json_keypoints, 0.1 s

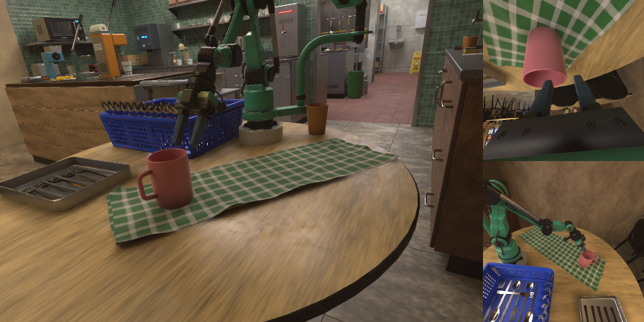R 337 -243 128, 46 -40 -79, 65 76 0, 32. Camera 868 -243 278, -91 18 -36, 22 97 -8
{"arm": {"points": [281.0, -194.3, 223.0, 319.9, -262.2, 128.4, 353.5, -222.9, 128.2]}}

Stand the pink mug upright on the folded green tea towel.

{"arm": {"points": [276.6, -190.3, 229.9, 315.5, -258.3, 135.4, 349.1, -219.1, 135.1]}}
